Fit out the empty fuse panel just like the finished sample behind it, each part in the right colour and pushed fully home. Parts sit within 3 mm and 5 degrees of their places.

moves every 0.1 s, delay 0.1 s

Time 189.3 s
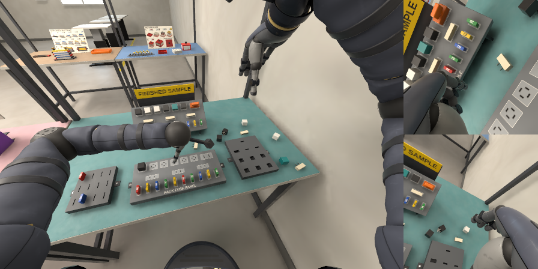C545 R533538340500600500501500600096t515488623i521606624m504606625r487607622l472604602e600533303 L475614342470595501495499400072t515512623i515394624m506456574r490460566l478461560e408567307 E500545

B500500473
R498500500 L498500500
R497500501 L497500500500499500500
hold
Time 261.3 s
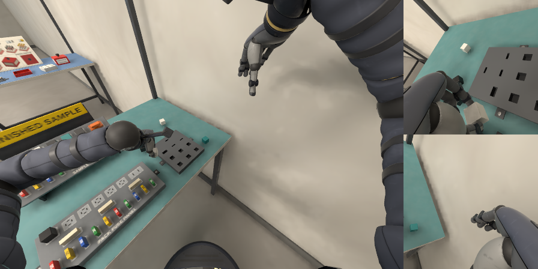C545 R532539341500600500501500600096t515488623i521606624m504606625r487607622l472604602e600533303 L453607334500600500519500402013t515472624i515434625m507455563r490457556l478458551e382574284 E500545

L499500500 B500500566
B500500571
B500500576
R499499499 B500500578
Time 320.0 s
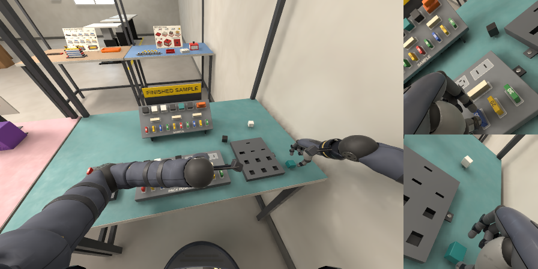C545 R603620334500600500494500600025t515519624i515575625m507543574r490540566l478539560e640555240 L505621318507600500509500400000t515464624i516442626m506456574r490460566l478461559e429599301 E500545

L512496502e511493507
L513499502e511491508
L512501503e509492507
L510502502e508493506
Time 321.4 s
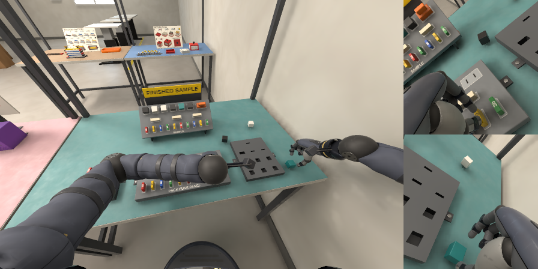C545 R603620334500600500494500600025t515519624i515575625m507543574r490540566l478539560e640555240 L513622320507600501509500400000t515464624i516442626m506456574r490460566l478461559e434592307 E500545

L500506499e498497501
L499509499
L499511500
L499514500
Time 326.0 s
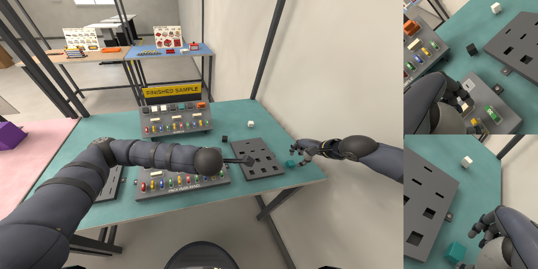C545 R603621334500600500494500600025t515519624i515575625m507543574r490540566l478539560e640555240 L515618322513599498487499401018t515476624i515430625m506456574r490460566l478461559e426580311 E500545

L483497500499515496500
L483496501499515496500
L483496501499515495500
L483496501498515495500
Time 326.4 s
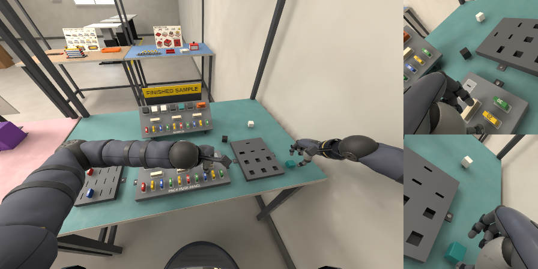C545 R603621334500600500494500600025t515519624i515575625m507543574r490540566l478539560e640555240 L508616322518598493465499406018t515476624i515430625m506456574r490460566l478461559e409578305 E500545

L483497501497515495500
L483499502497514495500
L483500503496514495500
L483500503494514495500
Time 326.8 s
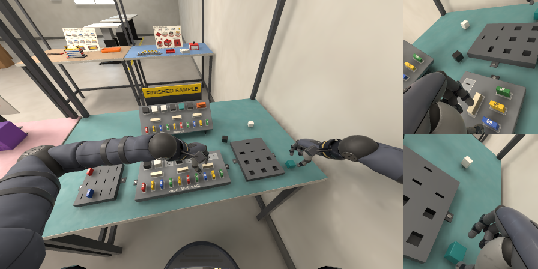C545 R603621334500600500494500600025t515519624i515575625m507543574r490540566l478539560e640555240 L501615322522596483445498416018t515476624i515430625m506456574r490460566l478461559e396575298 E500545

L483500503494513495500
L483501503494513495500
L483502503494514495500
L483501503494514495500
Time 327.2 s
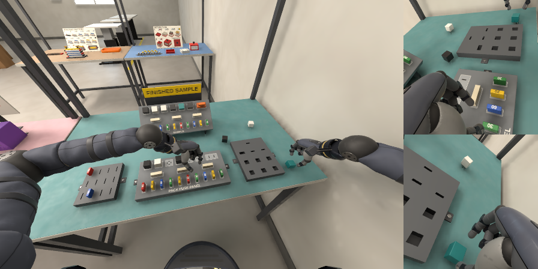C545 R603621334500600500494500600025t515519624i515575625m507543574r490540566l478539560e640555240 L493615323525592470429496430018t515476624i515430625m506456574r490460566l478461559e389573292 E500545

L483501503494514495500
L483501503494514495500e496500496
L483501503494514496500
L483501503494514496500
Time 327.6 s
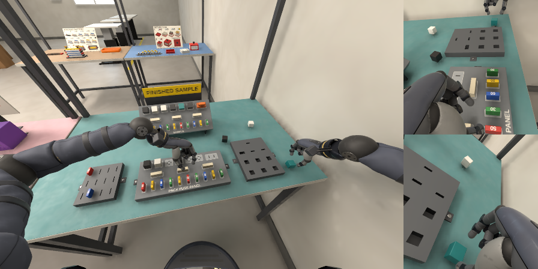C545 R603620334500600500494500600025t515519624i515575625m507543574r490540566l478539560e640555240 L486615324523587457416496446018t515476624i515430625m506456574r490460566l478461559e387573290 E500545

L484501503494514495500
L484501503494514495500
L486501503495513495500
L488501502496511496500
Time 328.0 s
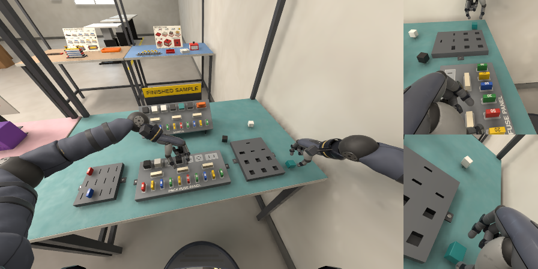C545 R603620334500600500494500600025t515519624i515575625m507543574r490540566l478539560e640555240 L479616325520581446407499464018t515476624i515430625m506456574r490460566l478461559e389576290 E500545

L491501501497508498500
L494501500498505499500
hold
hold
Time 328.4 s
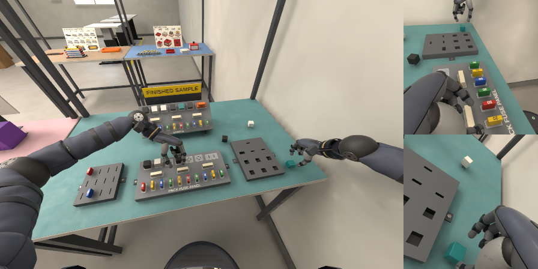C545 R603620334500600500494500600025t515519624i515575625m507543574r490540566l478539560e640555240 L476616325517579441404500472018t515476624i515430625m506456574r490460566l478461559e390577291 E500545

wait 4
L500501500
hold
hold
hold
L493497499t500509500i500491500
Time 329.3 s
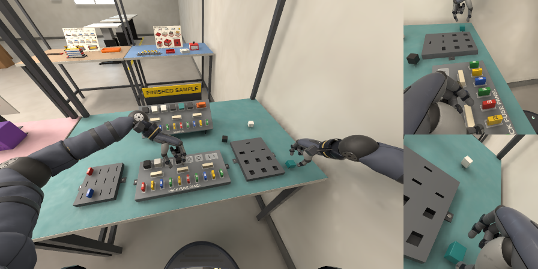C545 R603620334500600500494500600025t515519624i515575625m507543574r490540566l478539560e640555240 L476616325517579442404500472018t515476624i515430625m506456574r490460566l478461559e390577291 E500545

L484495497501499500500t500516500i500485500
L474491495502498501500t500514500i500486500
L466488493503497501500e477486478
L462487493503497501500e475484475
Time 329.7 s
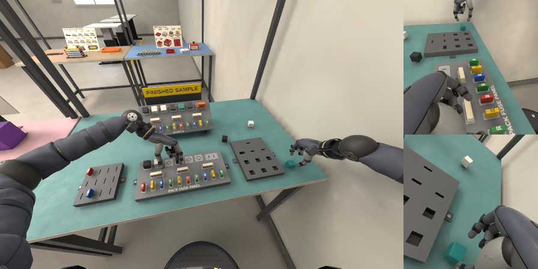C545 R603620334500600500494500600025t515519624i515575625m507543574r490540566l478539560e640554240 L468613324518581444405500470039t515490624i515416625m506456574r490460566l478461559e383574285 E500545

L462487493503497501500
L462487493503497501500
L462487494503497501500
L462491493503496502500
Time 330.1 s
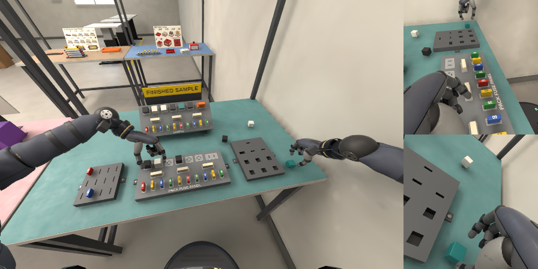C545 R603620334500600500494500600025t515519624i515575625m507543574r490540566l478539560e640555240 L451608321520584449406501465042t515492624i515414625m506456574r490460566l478461559e373568273 E500545

L462494492503496502500
L461496492503496502500
L460497492504496502500
L460496492504495502500
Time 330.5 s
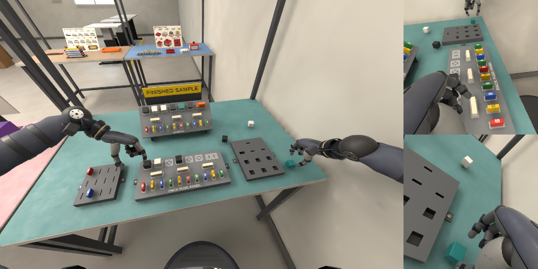C545 R603620334500600500494500600025t515519624i515575625m507543574r490540566l478539560e640555240 L435605318520587455409500459042t515492624i515414625m506456574r490460566l478461559e367563260 E500545

L461495493504495502500
L465496494503496502500
L470497495503497502500
L478498496502498501500
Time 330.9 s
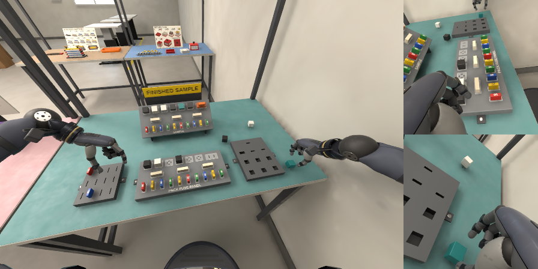C545 R603620334500600500494500600025t515519624i515575625m507543574r490540566l478539560e640555240 L420604316521590461411500453042t515492624i515414625m506456574r490460566l478461559e365559251 E500545

L486498497501499501500
L493499499
hold
L500500500500500500500
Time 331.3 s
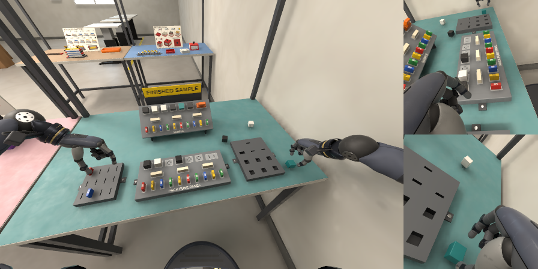C545 R603620334500600500494500600025t515519624i515575625m507543574r490540566l478539560e640555240 L413603314520591463413500452042t515492624i515414625m506456574r490460566l478461559e364557247 E500545

hold
R500500500
R500503500
R500507500
R500512500
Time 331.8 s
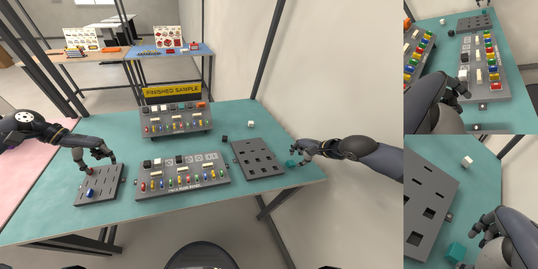C545 R603621334501600500494500600025t515519624i515575625m507543574r490540566l478539560e640555240 L413603314520591463413500452042t515492624i515414625m506456574r490460566l478461559e364557246 E500545

R500515500500501501500
R500515500
R500513500
R500510500
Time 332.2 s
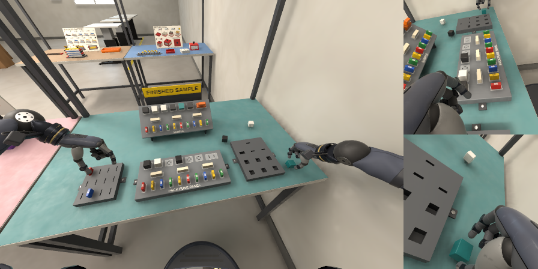C545 R602627334500600500495500600025t515519624i515575625m507543574r490540566l478539560e640556242 L413603314520591463413500452042t515492624i515414625m506456574r490460566l478461559e364557246 E500545

R500507500
hold
hold
hold
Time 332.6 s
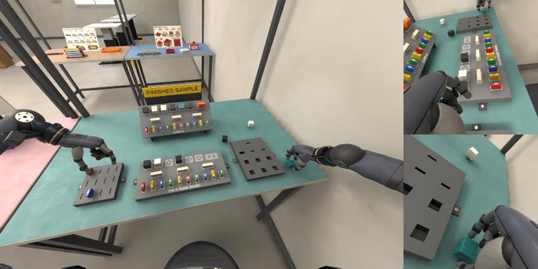C545 R603630334500600500495500600025t515519624i515575625m507543574r490540566l478539560e640556242 L413603314520591463413500452042t515492624i515414625m506456574r490460566l478461559e364557246 E500545

Rt500505500i500496500
hold
Ri500496500
Rt500504500i500496500
Ri500496500
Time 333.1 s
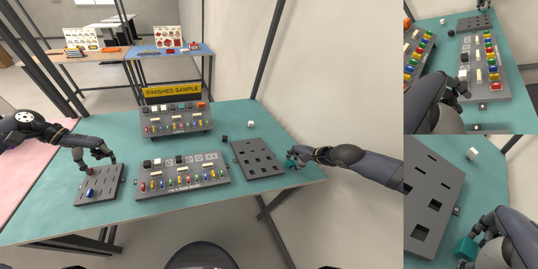C545 R603630334500600500495500600019t515523624i515571625m507543574r490540566l478539560e640556242 L413603314520591463413500452042t515492624i515414625m506456574r490460566l478461559e364557246 E500545

Rt500504500i500496500
Rt500504500i500496500
Rt500504500i500496500
Rt500502499i500497499
Rt501507498i501493498m500500498r500500498l500501498
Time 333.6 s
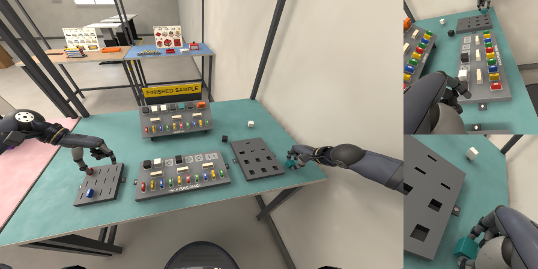C545 R603630334500600500495500600013t515526624i515567625m507543574r490540566l478539560e640556242 L413603314520591463413500452042t515492624i515414625m506456574r490460566l478461559e364557246 E500545

Rt501512497i502488497m500500497r500500497l501500497
Rm500500497l501501497
Rt501512497i501488497m500500497r500500497l501501497
R500496500t501512497m500500497r500500497
R500489500m500500497l500500498
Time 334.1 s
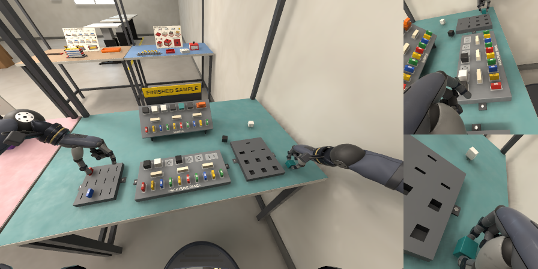C545 R603630334500600500495500600012t515528624i516566625m507543570r490540562l479540556e640556242 L413603314520591463413500452042t515492624i515414625m506456574r490460566l478461559e364557246 E500545

R499479500m500500497r500500497l500500498
R496469500
R487469500m500500497r500501497l500501498
R474479502500499500500
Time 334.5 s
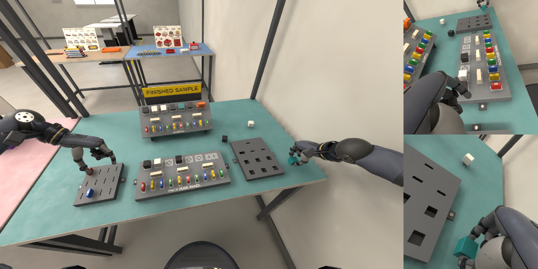C545 R601619334500600500495500600012t515528624i515566625m507543567r490540559l479540554e640555241 L413603314520591463413500452042t515492624i515414625m506456574r490460566l478461559e364557246 E500545

R464486504500498500500m500500497r500501498l500501498
R462488504e498501524
R463488503500499499500
R463488503500498500500m500501499r500501499
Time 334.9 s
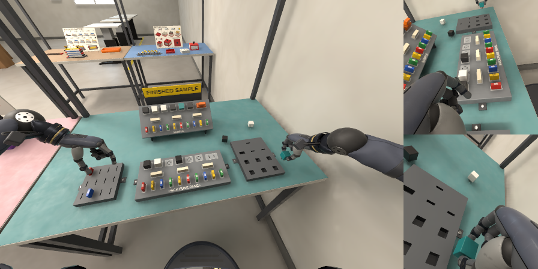C545 R586614335500600500494500600012t515528624i515566625m507543564r490541557l478541552e639556250 L413604314520591463413500452042t515492624i515414625m506456574r490460566l478461559e364557246 E500545

R462491502
R462494503500498500500
R461497502t500512497r500501499e489502534
R460499502500499500500 Le500500500
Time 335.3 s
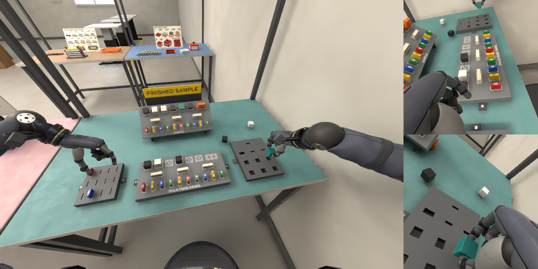C545 R570610337500600500491500600012t515528624i515566625m507544563r490542557l478541551e635558263 L413604314520591463413500452042t515492624i515414625m506456574r490460566l478461559e364558246 E500545

R460499502500499500500e485504535
R460499502500498500500
R461500502
R461500502500499500500
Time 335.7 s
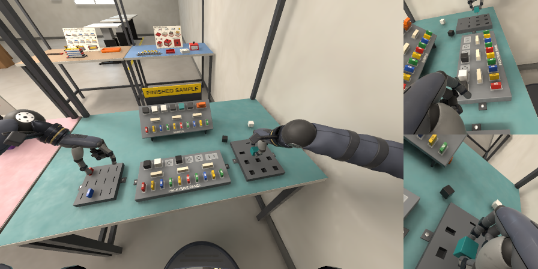C545 R553609338500600500489500599012t515528624i515566625m507544563r490543556l478541551e628559279 L413603314520591463413500452042t515492624i515414625m506456574r490460566l478461559e364557246 E500545

R460500502500499500500
R460499502500498500500
R460499502e472502531
R460500502500499500500e469501530
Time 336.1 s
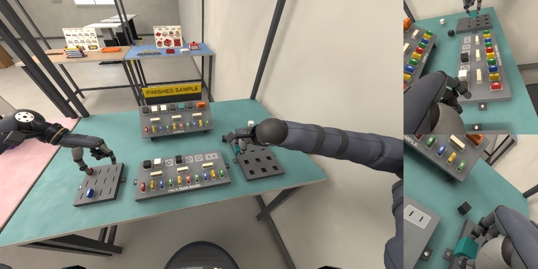C545 R535609338500600500487500599012t515528624i515566625m507544563r490543556l478541551e616562293 L413603314520591463413500452042t515492624i515414625m506456574r490460566l478461559e364557246 E500545

R460501502500499500500e468502528
R461501501500498500500e467503525
R461500502e466502523
R460499502501499501500e464502521
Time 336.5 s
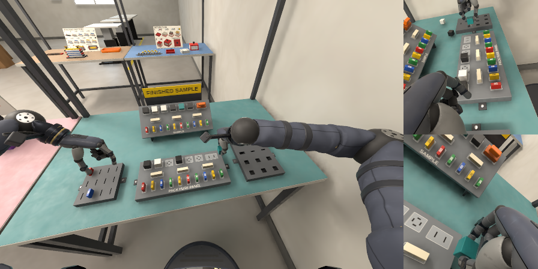C545 R518610339501600500485500599012t515528624i515566625m507544563r490543556l478541551e601563305 L413603314520591463413500452042t515492624i515414625m506456574r490460566l478461559e364557246 E500545

R461501502501499501500e463503519
R461503501500498500500e464504516
R462507502e464505514
R463512502500499501500e466507511
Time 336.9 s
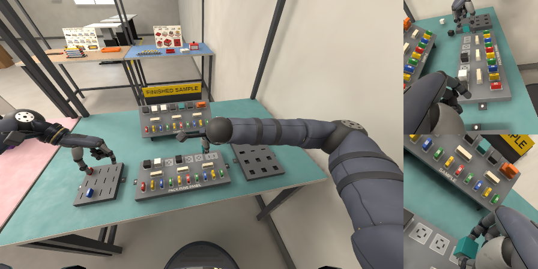C545 R501611340500600500483500598012t515528624i515566625m507544563r490543556l478541551e585564312 L413603314520591463413500452042t515492624i515414625m506456574r490460566l478461559e364557246 E500545

R468516501501499501500
R476515500501499501500
R485515500500499501500
R493513500
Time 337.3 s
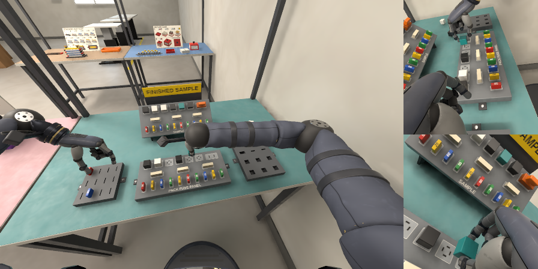C545 R488617341500600500482500598012t514528624i515566625m507544563r490543556l478541551e575568314 L413603314520591463413500452042t515492624i515414625m506456574r490460566l478461559e364557246 E500545

R499510500
hold
hold
hold
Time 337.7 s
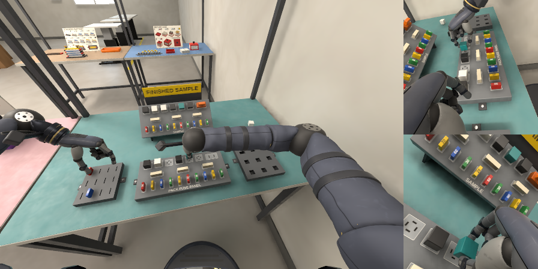C545 R487620341499600500481500598012t514528624i515566625m507544563r490543556l478541551e574570314 L413603314520591463413500452042t515492624i515414625m506456574r490460566l478461559e364557246 E500545

R500501499
R499502499501501500500
R499504499501501499500
R499505498501501499500
R499504498501501499500
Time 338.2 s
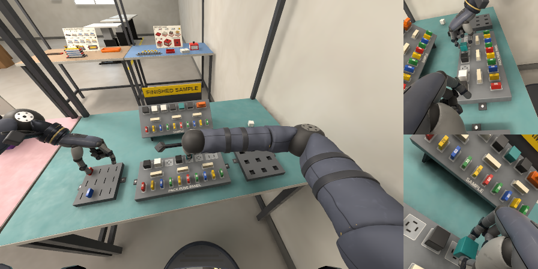C545 R487621341500600501482499598012t514528624i515566625m507544563r490543556l478541551e573571314 L413603314520591463413500452042t515492624i515414625m506456574r490460566l478461559e364557246 E500545

R499502499500501499500
hold
hold
hold
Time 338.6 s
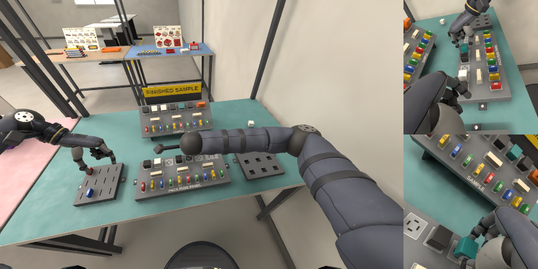C545 R487622340501600502483499599012t514528624i515566625m507544563r490543556l478541551e572571314 L413603314520591463413500452042t515492624i515414625m506456574r490460566l478461559e364557246 E500545

hold
R500500499
R500501499
R500502500
R500502500
R500502500
R500502500
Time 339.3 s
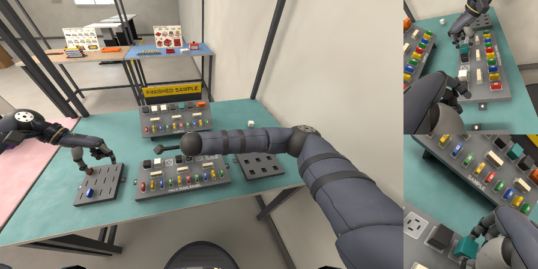C545 R487623340501600502483499599012t514528624i515566625m507544563r490543556l478541551e572571314 L413603314520591463413500452042t515492624i515414625m506456574r490460566l478461559e364557246 E500545

R501502499
R501502499
hold
R500501500
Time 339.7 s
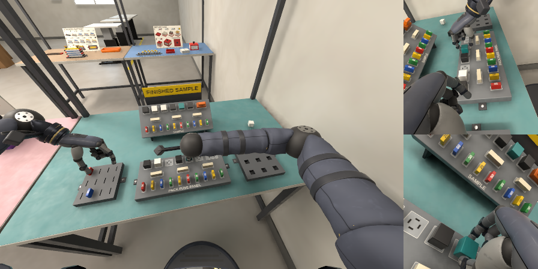C545 R487624340501600502483498599012t514528624i515566625m507544563r490543556l478541551e572572314 L413603314520591463413500452042t515492624i515414625m506456574r490460566l478461559e364557246 E500545

hold
Rt502515496i502485495
R500502500t503525492i504476491m500500501
R500504500t504529489i505471488
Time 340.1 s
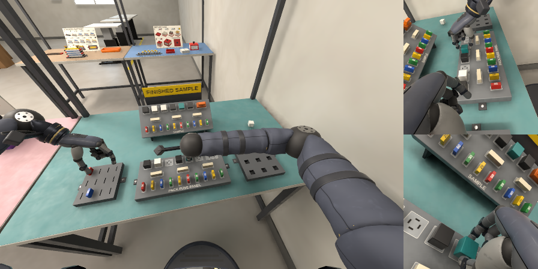C545 R487624340501600502483498599012t515528624i515565625m507544563r490543556l478541551e572572314 L413603314520591463413500452042t515492624i515414625m506456574r490460566l478461559e364557246 E500545

R500505500t504530488m500501500
R500506500i505471488
R500506500t503529489
R499507500
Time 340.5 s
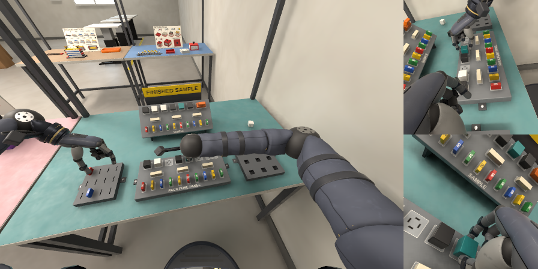C545 R486625340501600502483498599011t515529624i515565625m507545563r490543556l478541551e572573314 L413603314520591463413500452042t515492624i515414625m506456574r490460566l478461559e364557247 E500545

R500508500
R501509500
R501510500
R501511500
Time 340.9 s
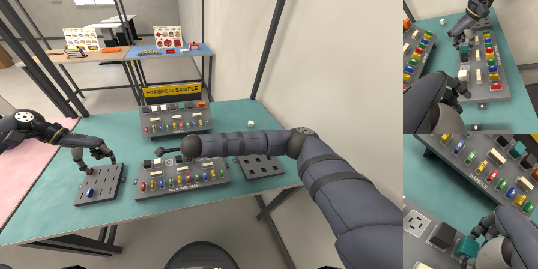C545 R486626341500600502483498599011t514529624i515565625m507545563r490543556l478541551e572573314 L413603314520591463413500452042t515492624i515414625m506456574r490460566l478461559e364557247 E500545

R500511500
R500511500e498501499
R500512500
R500514500499500499500
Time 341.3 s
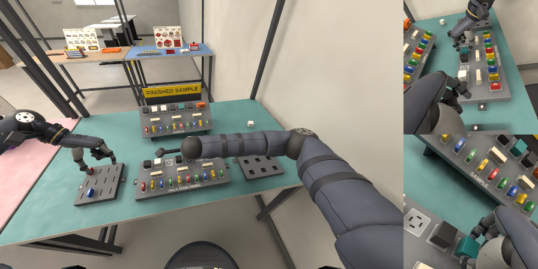C545 R486628341500600502483498599011t514529624i515565625m507545563r490543556l478541551e572574314 L413603315520591463413500452042t515492624i515414625m506456574r490460566l478461559e363557247 E500545

hold
hold
R500515500
R500516500
hold
